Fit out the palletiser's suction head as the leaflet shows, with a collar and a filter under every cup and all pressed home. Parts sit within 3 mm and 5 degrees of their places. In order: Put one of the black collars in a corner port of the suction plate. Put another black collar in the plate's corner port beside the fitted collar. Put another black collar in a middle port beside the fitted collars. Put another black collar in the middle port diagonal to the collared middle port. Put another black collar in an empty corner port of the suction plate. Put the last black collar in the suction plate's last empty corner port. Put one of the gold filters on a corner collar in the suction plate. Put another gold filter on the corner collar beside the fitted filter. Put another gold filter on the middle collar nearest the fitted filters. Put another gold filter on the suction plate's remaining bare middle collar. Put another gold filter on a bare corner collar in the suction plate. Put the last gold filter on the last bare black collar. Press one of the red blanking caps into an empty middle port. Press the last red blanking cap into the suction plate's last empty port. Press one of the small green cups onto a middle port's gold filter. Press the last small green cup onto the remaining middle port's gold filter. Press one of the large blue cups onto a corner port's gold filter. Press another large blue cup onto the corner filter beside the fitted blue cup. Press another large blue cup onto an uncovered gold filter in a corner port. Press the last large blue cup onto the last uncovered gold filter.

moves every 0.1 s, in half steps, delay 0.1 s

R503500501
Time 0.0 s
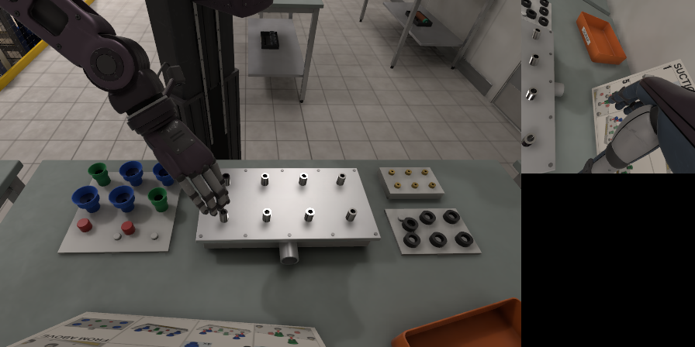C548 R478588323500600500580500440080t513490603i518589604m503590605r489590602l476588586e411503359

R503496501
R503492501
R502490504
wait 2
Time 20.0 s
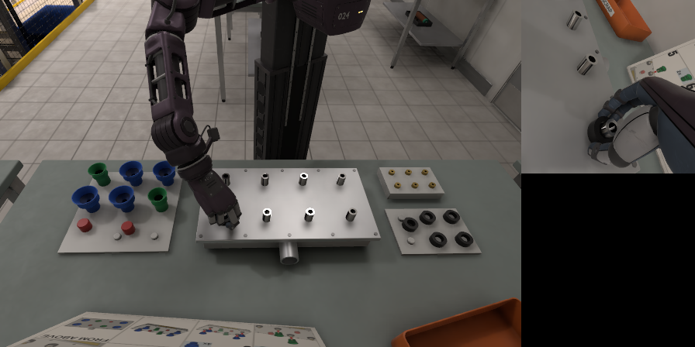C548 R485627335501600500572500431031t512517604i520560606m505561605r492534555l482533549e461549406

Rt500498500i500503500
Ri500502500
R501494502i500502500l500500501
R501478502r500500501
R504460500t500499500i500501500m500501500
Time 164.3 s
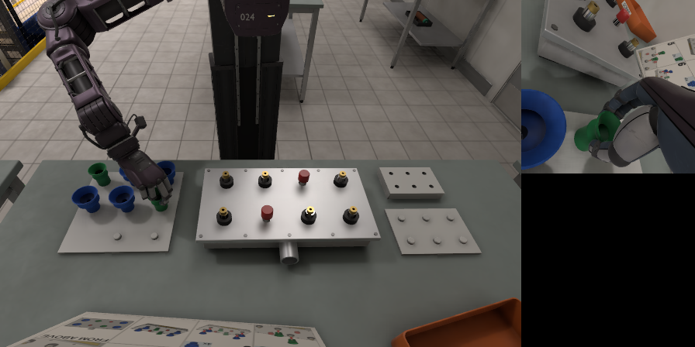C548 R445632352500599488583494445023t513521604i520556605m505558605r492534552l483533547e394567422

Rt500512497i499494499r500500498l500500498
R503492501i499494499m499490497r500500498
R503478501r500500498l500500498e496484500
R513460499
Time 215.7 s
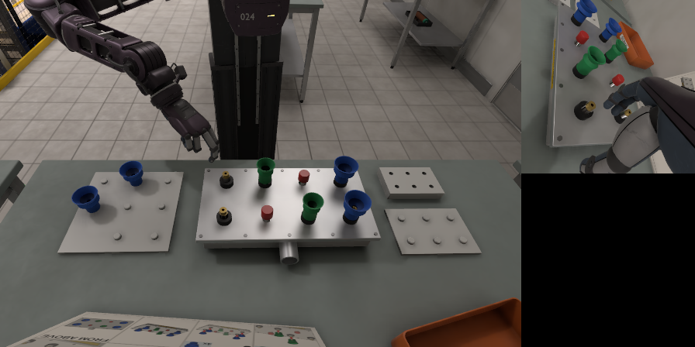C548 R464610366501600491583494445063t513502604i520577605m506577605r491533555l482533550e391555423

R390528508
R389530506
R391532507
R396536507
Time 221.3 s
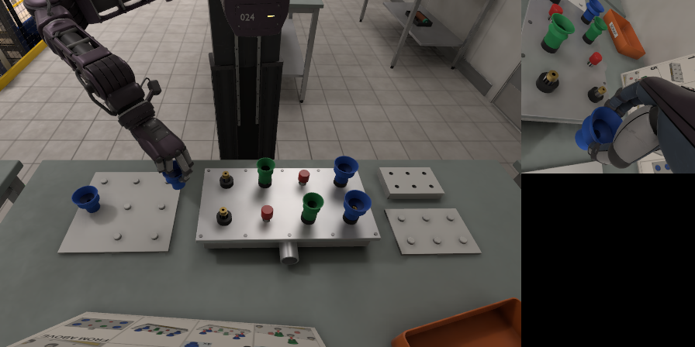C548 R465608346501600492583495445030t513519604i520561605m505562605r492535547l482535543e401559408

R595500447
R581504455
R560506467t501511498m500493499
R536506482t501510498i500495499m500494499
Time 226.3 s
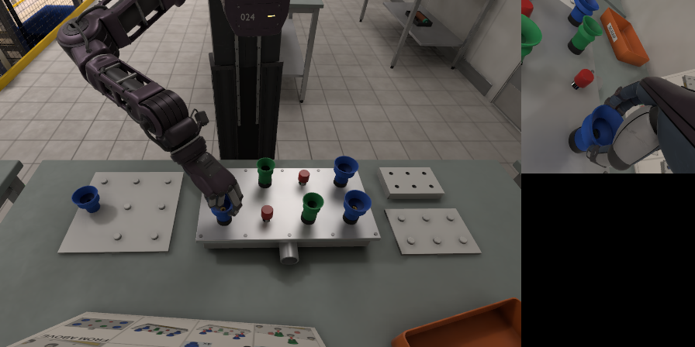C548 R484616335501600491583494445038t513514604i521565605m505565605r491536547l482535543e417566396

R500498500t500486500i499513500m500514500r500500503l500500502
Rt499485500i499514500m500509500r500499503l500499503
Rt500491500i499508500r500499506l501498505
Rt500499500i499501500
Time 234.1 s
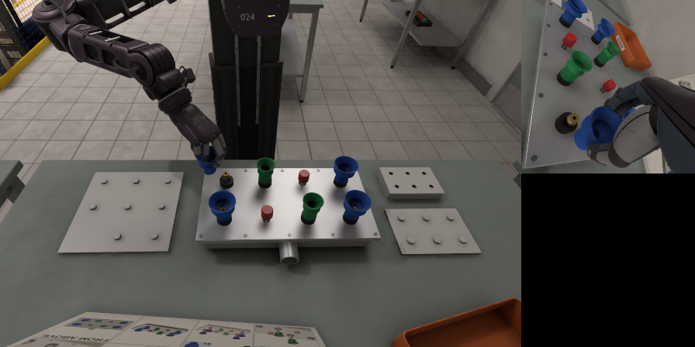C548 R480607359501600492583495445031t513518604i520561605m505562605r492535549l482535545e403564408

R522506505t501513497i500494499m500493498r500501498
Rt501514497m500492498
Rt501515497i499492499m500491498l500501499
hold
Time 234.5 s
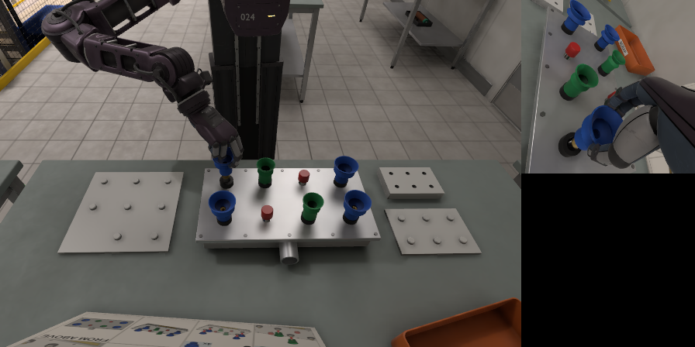C548 R484608360501600492583494445032t512517604i521562605m505562605r492536548l482535544e405566406

hold
R500500500
R500502500
R500508500
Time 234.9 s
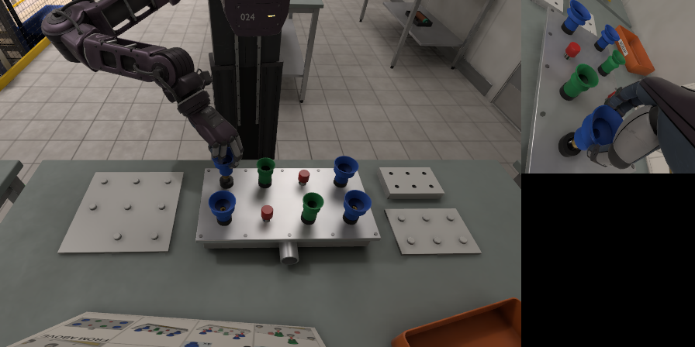C548 R484609360501600492583494445034t512516604i521563605m504563606r492536547l482536543e405566407

R501514502
R503518503
R503518503
R503516501
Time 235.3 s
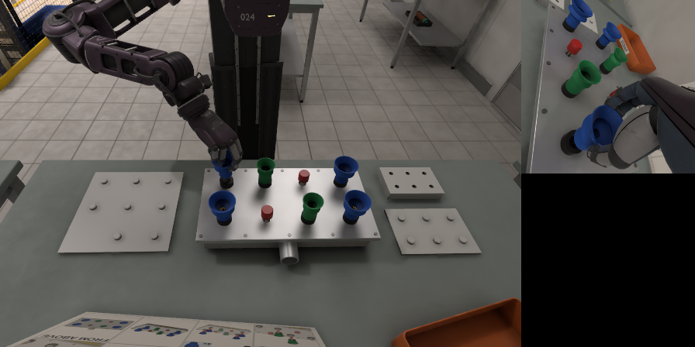C548 R484611360501600492583494445034t512516604i521563605m504563606r492536547l482536543e405567407

R500516500
R501510502
hold
hold
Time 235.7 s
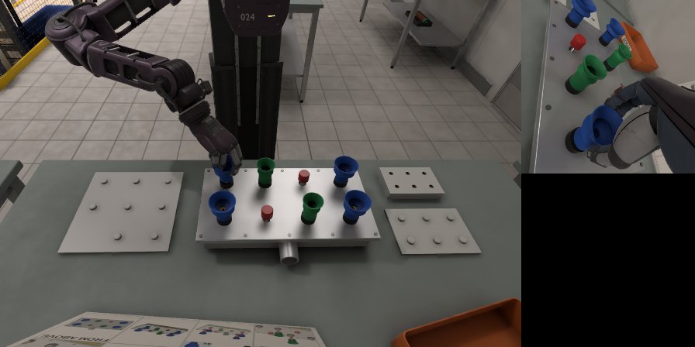C548 R484614360501600492583494445035t512516604i521563605m504563606r492536547l482536543e405568407

hold
R503506501t503524494i498487498m501486495
R503514501t503527492i498486497m501485494
R503520501t503528492m500484494
R501518502
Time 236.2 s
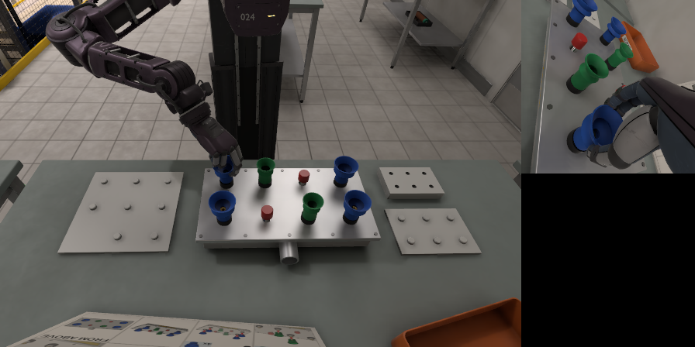C548 R484615360501600491583494445034t513516604i521563605m505563606r492536547l482536543e405569407

R501524502t503529492i497486497
R500530500t503530491i497485497m500483494
Rm501484495
Ri498484497
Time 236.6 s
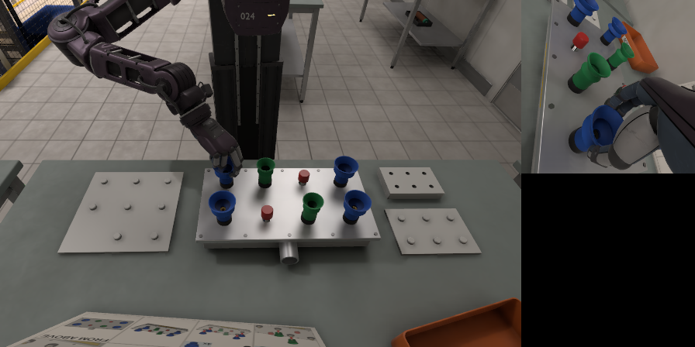C548 R484616360502599490583493445034t512516604i520562605m504563605r492536547l482536543e405569408

R501528497t504531490i498484496
hold
R502518499e499496498
R500508500t504532490m500483495
R500498500
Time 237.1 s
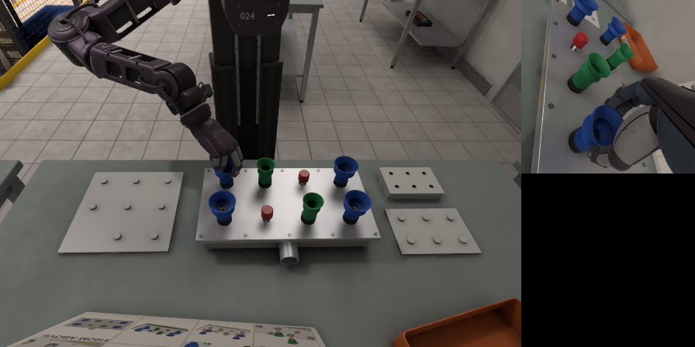C548 R484616360501600490583493445034t512516604i521562605m504563605r492536547l482536543e405568407

R500492500
R502490499t503531491i498485497m501483495
Rt503530491m501484495
Rt502529492i498486497
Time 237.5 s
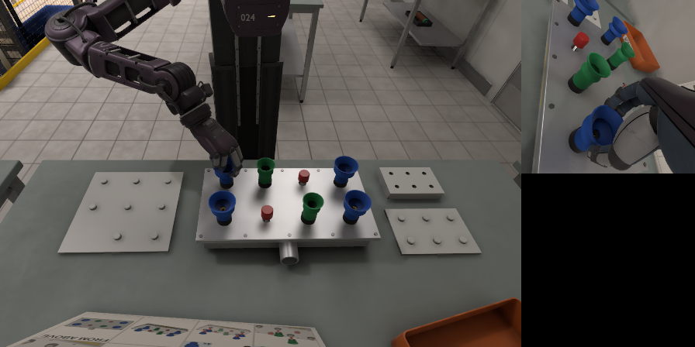C548 R484616360501600491583494445034t513516604i521562605m504563606r492536547l482536543e405568407

Rt502527493i497486497m500485495
Rt501525494i497487498m500486496
R503492501t500513498i498493499m500493498
R502496499t500501500i501500500m501500500
R502498499t500498500i500502500m500502500
Rt500497500i500504500m500505500
Rt500490500i499511500m500512500r500499502l500499502
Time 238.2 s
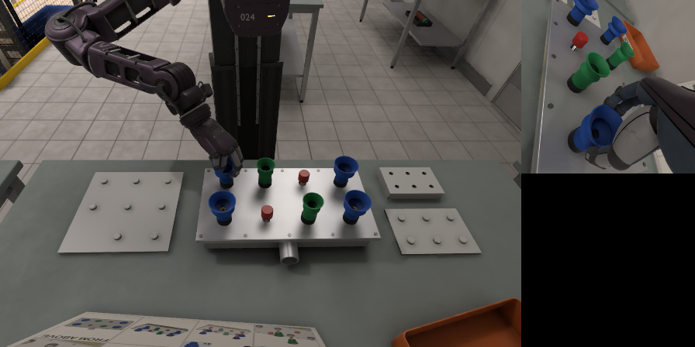C548 R484615360501600491583494445041t513512604i522566605m505566606r492536547l482536543e405568407

R501500502t500487499i499514499m500512499r500498503
Rt500489500i499509500r500497504l500498504
Rt500496500i499503500m500503500r500499505l500499503
Rt500501500i499499500l500500503
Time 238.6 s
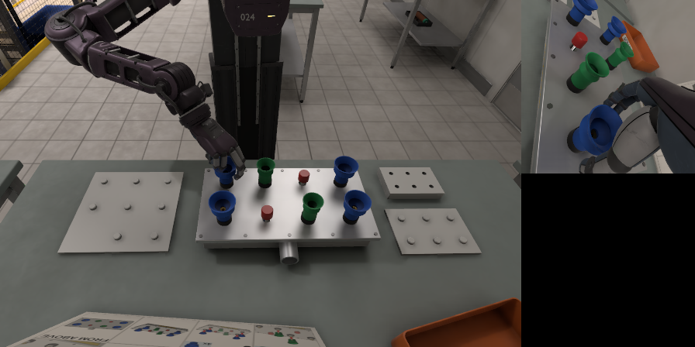C548 R484615360501600492583494445065t513500604i521578605m505577605r492533552l482534547e405568407

Rr500501503l500500502
R503490501r500500502
R503474501503500501500l501499502
R503452501505500502500
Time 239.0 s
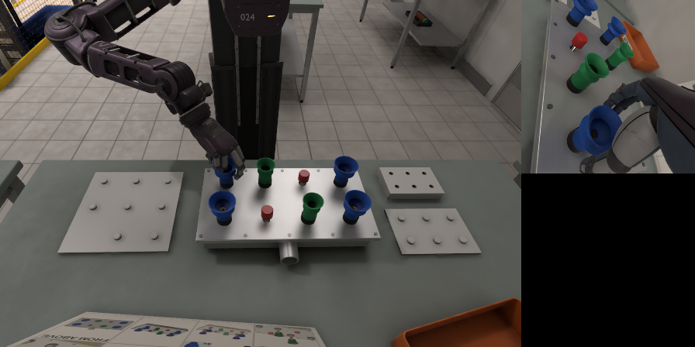C548 R484614360501600492583495445062t513502604i520577605m505577606r492534555l482533549e405567407

R503432501507500501500l500500501
R503420501507500501500
R500418500509500500500
R501428502507500501500
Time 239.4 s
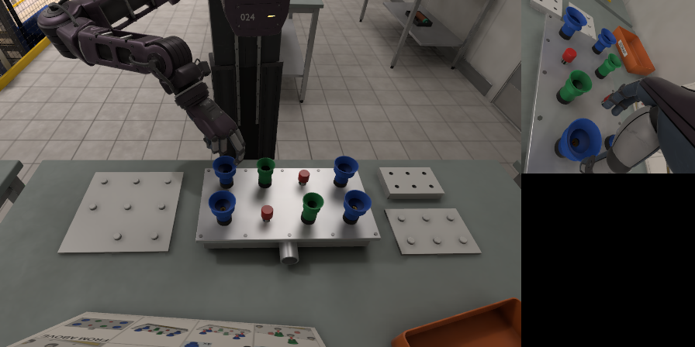C548 R484600360501600497583498445062t513502604i520577605m505577606r492534555l482533550e405561404

R503442501507500501500
R503462501
hold
hold
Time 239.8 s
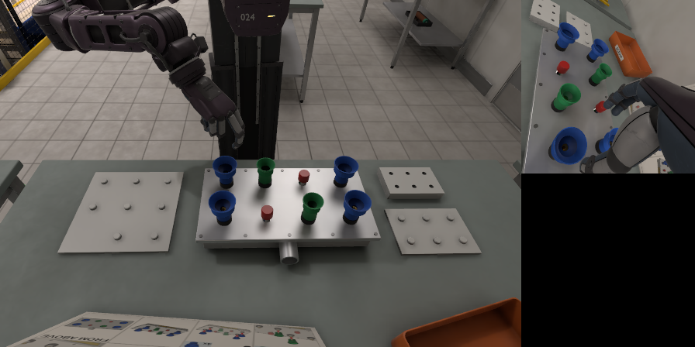C548 R484592360500600500583500445062t513502604i520577605m505577606r492534555l482533550e406558403

hold
hold
hold
hold
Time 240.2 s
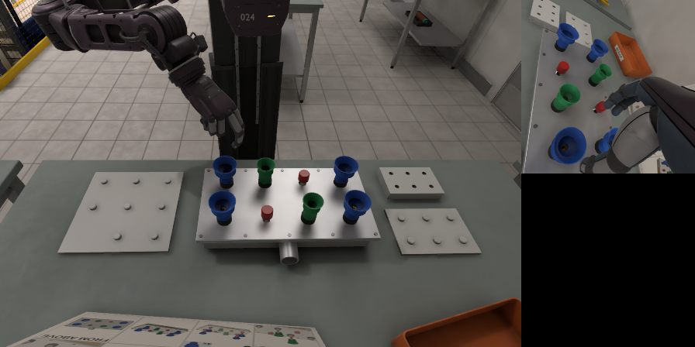C548 R484592360500600500583500445062t513502604i520577605m505577606r492534555l482533550e406558403

R503498501
hold
hold
hold
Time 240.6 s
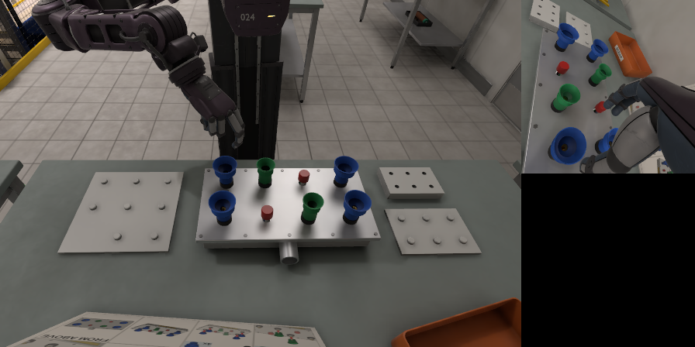C548 R484591360500600500583500445062t513502604i520577605m505577606r492534555l482533550e406558403

done
